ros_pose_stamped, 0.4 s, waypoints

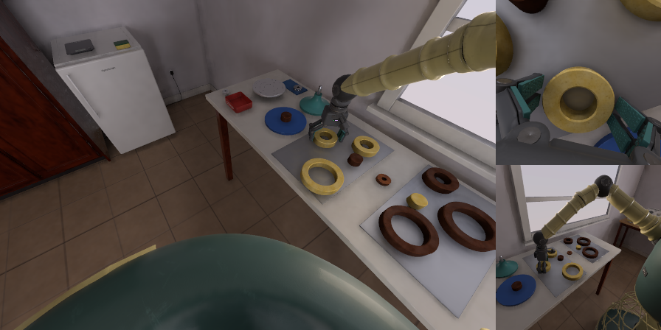R 813 17 18, 0 0 -100, -39 92 0, 112. Camera 117 34 601, 55 28 -79, 46 -89 0
pose: {position: {x: 0.8130, y: 0.0175, z: 0.0180}, orientation: {x: 0.199, y: -0.980, z: 0.000, w: 0.000}}
gripper: {position: 0.1120}

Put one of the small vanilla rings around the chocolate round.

pose: {position: {x: 0.8129, y: 0.0180, z: 0.0182}, orientation: {x: 0.196, y: -0.981, z: -0.001, w: -0.001}}
gripper: {position: 0.0720}
